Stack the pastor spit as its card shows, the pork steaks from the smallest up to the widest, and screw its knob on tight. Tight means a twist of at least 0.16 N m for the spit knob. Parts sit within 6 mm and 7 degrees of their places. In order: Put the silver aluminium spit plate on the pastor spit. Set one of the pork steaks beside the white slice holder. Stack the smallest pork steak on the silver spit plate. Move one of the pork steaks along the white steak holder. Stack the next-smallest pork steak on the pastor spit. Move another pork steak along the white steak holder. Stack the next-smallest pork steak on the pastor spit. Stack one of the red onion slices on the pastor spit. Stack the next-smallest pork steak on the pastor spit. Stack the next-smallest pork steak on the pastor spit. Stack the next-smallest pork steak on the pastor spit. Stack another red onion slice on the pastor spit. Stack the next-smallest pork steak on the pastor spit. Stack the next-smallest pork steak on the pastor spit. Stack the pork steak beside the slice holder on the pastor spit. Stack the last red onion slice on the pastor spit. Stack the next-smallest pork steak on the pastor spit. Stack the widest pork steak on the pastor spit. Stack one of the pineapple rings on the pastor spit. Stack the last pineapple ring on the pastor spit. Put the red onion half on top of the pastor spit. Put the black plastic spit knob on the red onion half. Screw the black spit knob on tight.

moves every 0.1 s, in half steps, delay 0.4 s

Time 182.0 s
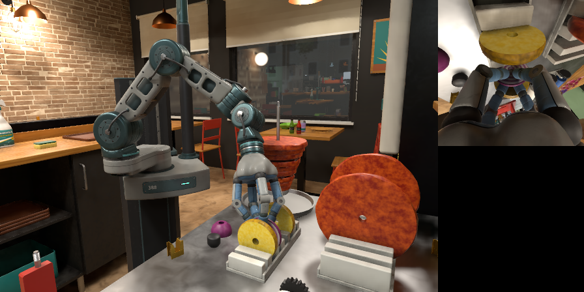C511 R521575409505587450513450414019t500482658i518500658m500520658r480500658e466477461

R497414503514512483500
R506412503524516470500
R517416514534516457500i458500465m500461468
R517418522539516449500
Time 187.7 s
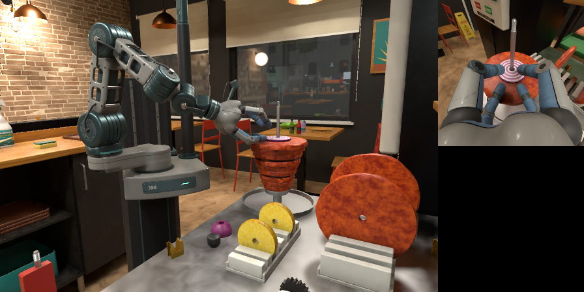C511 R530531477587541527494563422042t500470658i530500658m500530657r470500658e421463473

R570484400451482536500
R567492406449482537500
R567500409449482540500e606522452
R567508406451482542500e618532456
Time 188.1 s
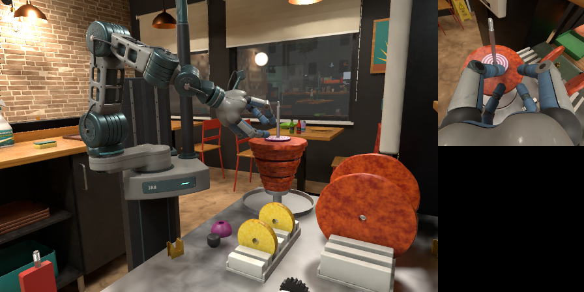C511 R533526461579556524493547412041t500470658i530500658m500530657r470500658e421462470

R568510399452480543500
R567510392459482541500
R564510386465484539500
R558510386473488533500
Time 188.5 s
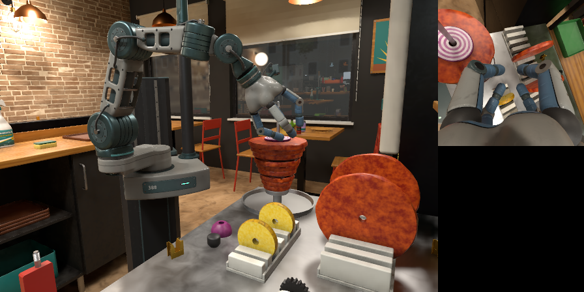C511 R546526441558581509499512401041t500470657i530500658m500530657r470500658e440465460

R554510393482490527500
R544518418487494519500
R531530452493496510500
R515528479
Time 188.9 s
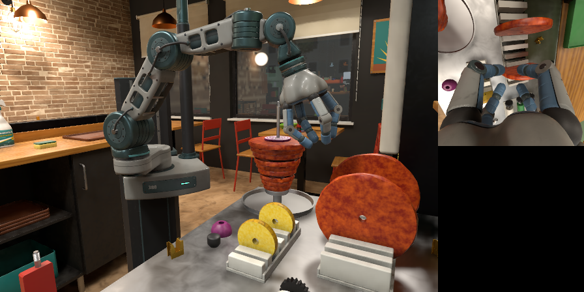C511 R559528417533594491513487402041t500470657i530500658m500530657r470500658e468474451

hold
hold
hold
hold
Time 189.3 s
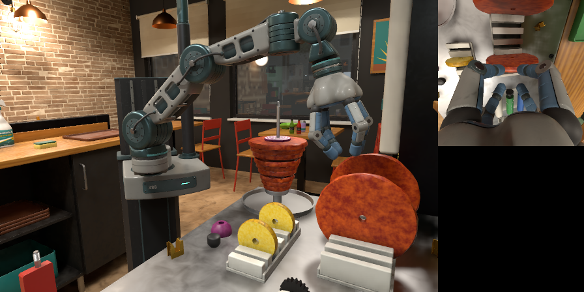C511 R566533403522597487519483403041t500470657i530500658m500530657r470500658e489483445

hold
hold
R504524496
R510546490
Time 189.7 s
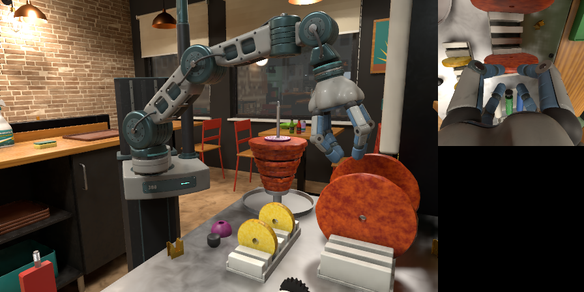C511 R567534402522597486519482404041t500470657i530500658m500530657r470500658e490483445

R513558490
R513554493
R508546494
R507534493
R504518496
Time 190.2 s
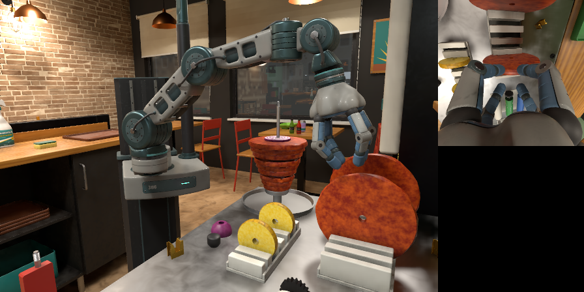C511 R568539401522597486519482404041t500470657i530500658m500530657r470500658e491485444

hold
hold
hold
hold
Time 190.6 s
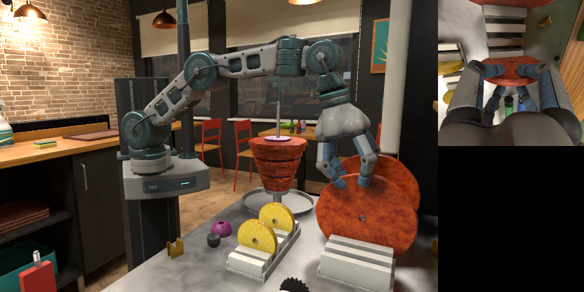C511 R570548400522597486519482404041t500470657i530500658m500530657r470500658e492488443

Rt500505500i495500500m500496500r505500500
hold
Rt500505500i495500500m500496500r505500500
Rt500505500i495500500m500496500r505500500
Rt500505500i495500500m500496500r505500500
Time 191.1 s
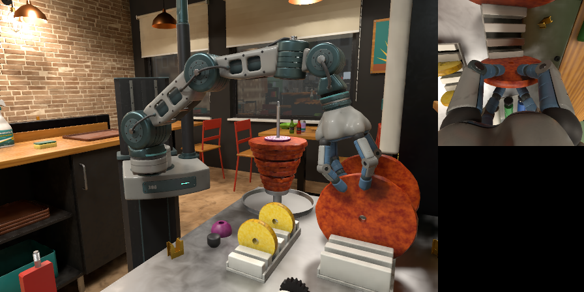C511 R570549399522597486519482404041t500470657i530500658m500530657r470500658e492488443

Rt500505500i495500500m500496500r505500500
Rt500500499i499500500m500496501r500500499
R500500500t500507497i490500496m500492497r510500496
R499486501t500519490i473500484m500474485r528500484e500504500
R494460503t500529483i459500471m500461472r542500471
R490432507499502499500t500530480i457500466m500458467r544500466
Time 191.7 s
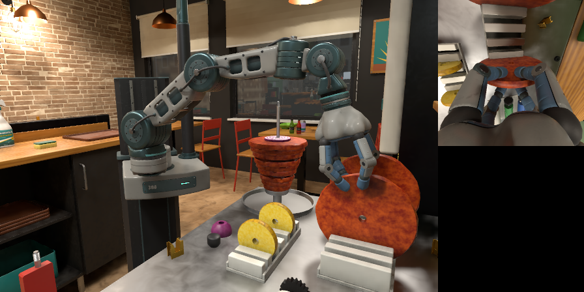C511 R570549400522597486519482404027t500478658i523500658m500524658r477500658e492488443

R487414513501504496500t500529481i458500467m500459468
R480414520506508489500
R472424526511516477500m500460469
R461428537518522464500
R452424554529524453500
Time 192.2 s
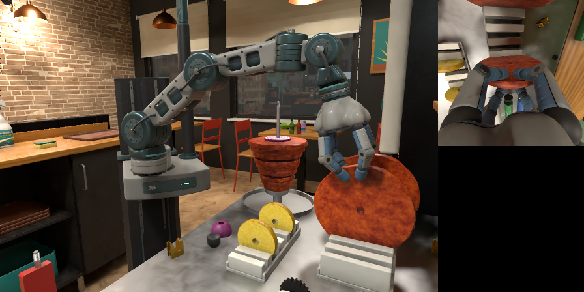C511 R569542400522596486518482403021t500481656i519500657m500521656r480500657e492487443

R447416568535522444500
R441414574539518440500
R440414578540514439500
R439418583540512439500
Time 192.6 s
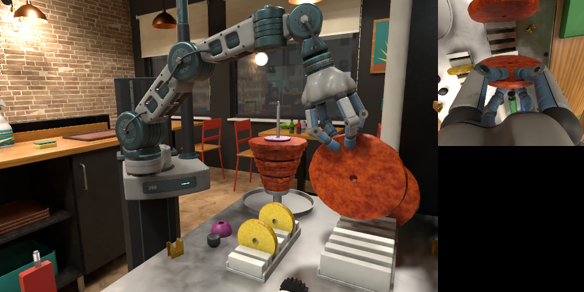C511 R564526405534593489506486401020t500481656i519500657m500520656r480500657e479480443

R437424590542508440500
R435430595542504440500
R432442601543502442500
R430456611543498444500
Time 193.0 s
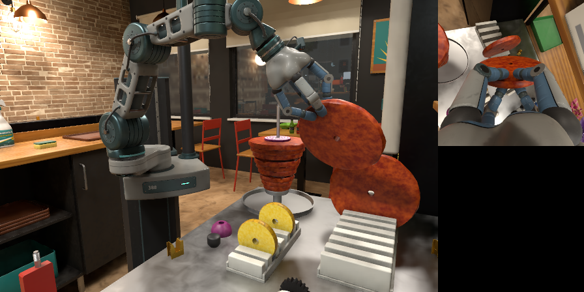C511 R554509419567574503491513401020t500481656i519500657m500520656r480500657e449468450

R429474618543496450500
R430496619542492457500
R439518614536490466500t500528482r542500468
R450538605529490476500e500508508
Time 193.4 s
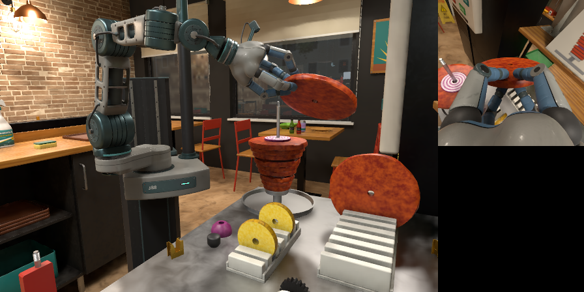C511 R542495439591538515497543410020t500481656i519500657m500520656r480500656e425462463

R474546581520490486500e521512490
R499540550511494491500e534514480
R514526520
R510512507503498497500
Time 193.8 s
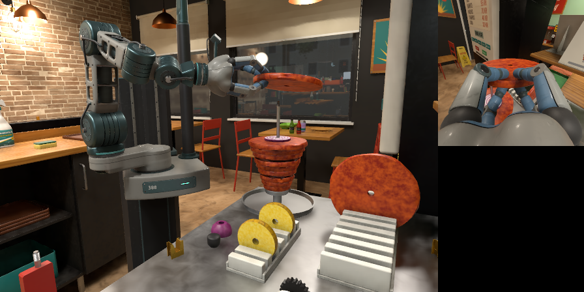C511 R527493463597505525516565426020t500481656i519500657m500520656r480500656e413461473

hold
hold
hold
R499510499
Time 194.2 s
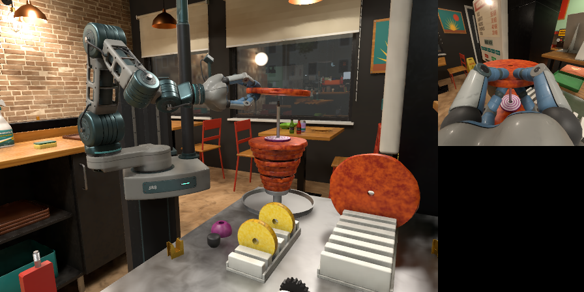C511 R526501474596497528522571433020t500481656i519500657m500520656r480500656e417463472

R499524499500500500500
R500532497
R500530500
R500530500i458499466m500461470r541499468
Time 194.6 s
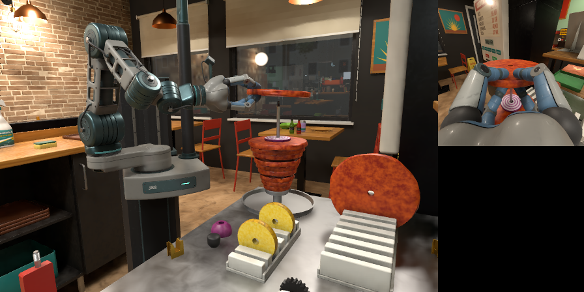C511 R526502475596497529523571433020t500481656i519500657m500520656r480500656e418463471

R500530500i458499466r541499468
R500540500499500501500i458499466r541499468
R500554500497500506500i458499466r541499468
R500564500497500509500i458499466r541499468
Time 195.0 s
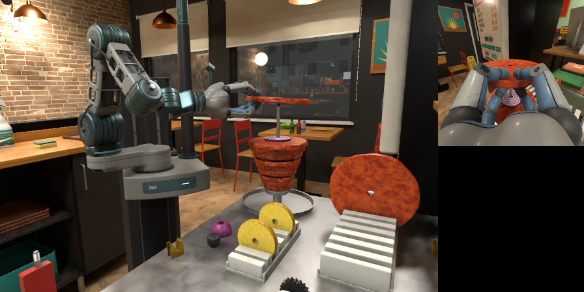C511 R526508475596498529522571433020t500481656i519500657m500520656r480500656e421465468

R501564501497500509500i458499466r541499468
R501554501i458499466r541499469
R499540501i458499466r541498469
R500520500501500499500i458498466r541498469
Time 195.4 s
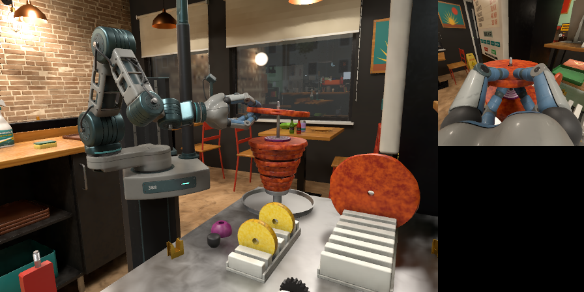C511 R526517475596501529520570432020t500481656i519500657m500520656r480500656e426468464

R500504500i458498466r541498469
Ri458498466r541498469
Ri458498466r541498469
Ri458498466r541498469
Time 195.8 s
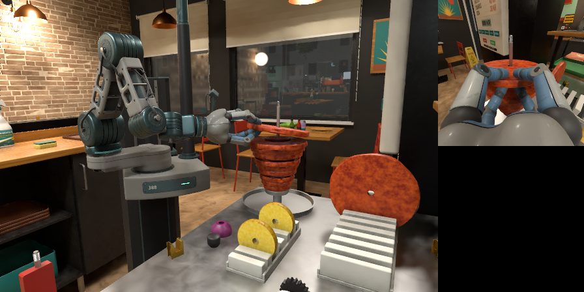C511 R526529475596506529516570431020t500481656i519500657m500520656r480500656e432472458

R500498500500500500500t500515492i476499486m500478488r523499487
Rt500501500i501500500m500500501r500500499
Rt500498500i502500500m500502500r498500500
Rt500496500i504500500m500504500r496500500
Rt500493499i508500499m500508500r493500500
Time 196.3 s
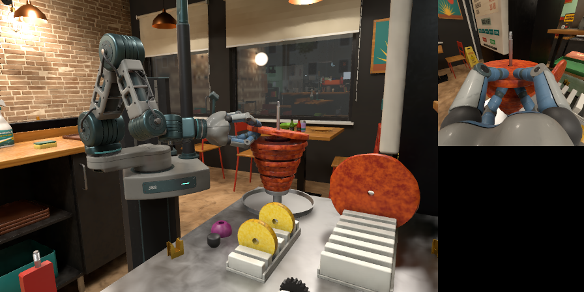C511 R526530475595507529516570431020t500481656i519500657m500520656r480500656e433473458

Rt500492500i508500500m500510501r492500501
Rm500509501r492500501
Rm500507501
R490502499i501500500r497500500e489506506
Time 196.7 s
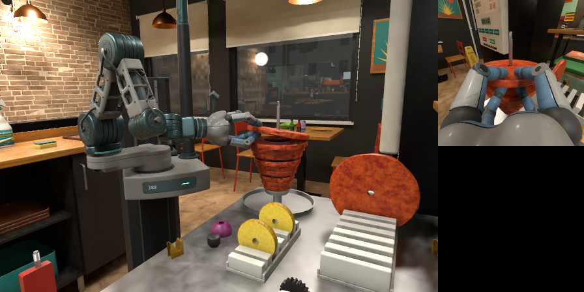C511 R526530475595507529516570431026t500478657i523500657m500522656r477500656e433472458

R477504495t500500501e477510509
R463506492e473510502
R459506488r502500499e472508497
R460500481499498501500m500499500r503500500
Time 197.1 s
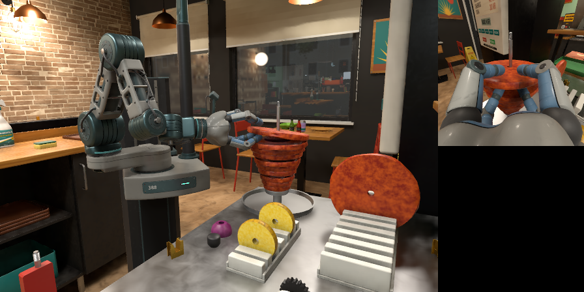C511 R526530475595507529516570431044t500470657i530500657m500533657r468500658e433473458

R462488471494496503500m500495500r504500500
R487484451483490511500r504500500
R529482422466484526500m500496500
R566482410455480537500
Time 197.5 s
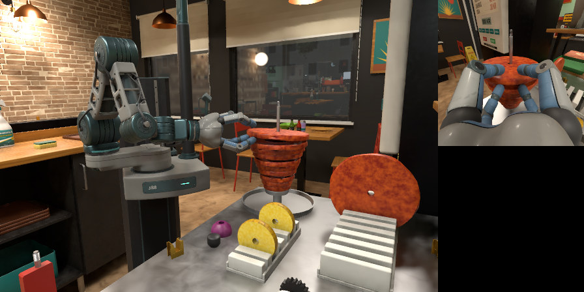C511 R519531473596507529516570431047t500470658i530500657m500535658r465500658e428475459

R584488411449482540500
R593494423448484542500
R598500434447488543500
R604502445447490543500
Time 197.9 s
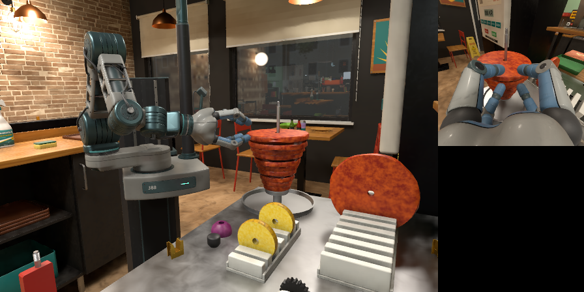C511 R517528463592518534516562423042t500470658i530500657m500531658r470500658e421470460

R608504455447492543500
R617504463448492544500
R626504472448494547500
R627500485454496547500
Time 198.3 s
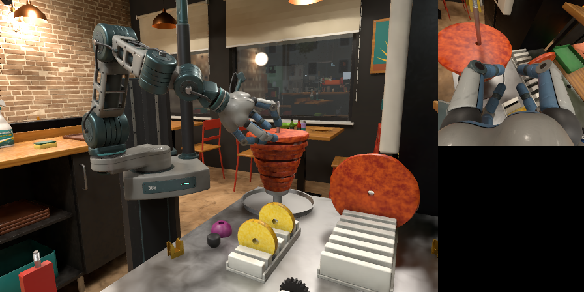C511 R535528446577556531512535407041t500470658i530500657m500530658r470500658e431467456

R623496495461496543500
R610492499468498536500
R588492505478498529500
R571492508485498521500
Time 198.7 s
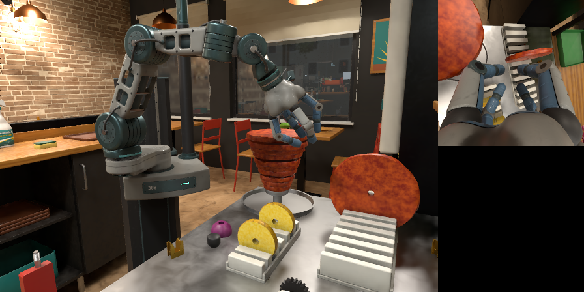C511 R558530437552585509513503401041t500470658i530500657m500530658r470500658e457470453

R552504507489500514500
R538524504492500509500
R520528500
hold
